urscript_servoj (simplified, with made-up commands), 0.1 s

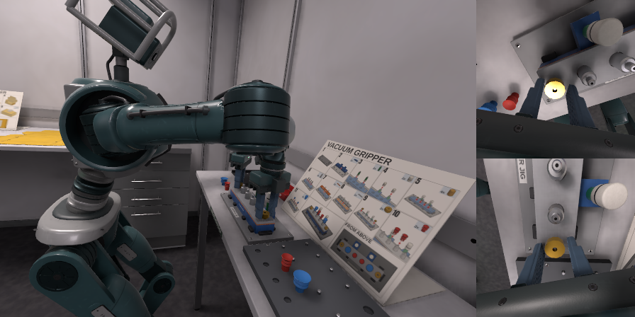R joints 106 49 -112 112 -83 78 -45, 422 -206 54, -1 -1 -100, 97 26 -1, 34. L joints 95 20 -97 100 -86 84 44, 416 25 55, -1 1 -100, -58 -81 0, 34. Torso joints 369. Base. Camera 149 -727 345, 31 92 -24, 95 -29 10
right: servoj([1.8561, 0.8500, -1.9488, 1.9522, -1.4495, 1.3631, -0.7816])
right: rq_move(176)
left: servoj([1.6603, 0.3409, -1.6985, 1.7497, -1.4970, 1.4690, 0.7761])
left: rq_move(177)
set_torso([0.369])
set_base([0.000, 0.000, 0.0000])

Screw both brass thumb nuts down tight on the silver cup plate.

right: servoj([1.8373, 0.8516, -1.9236, 1.9530, -1.4632, 1.3784, -1.2896])
left: servoj([1.6682, 0.3368, -1.7062, 1.7477, -1.4930, 1.4635, 1.2918])
set_base([0.000, 0.000, -0.0001])
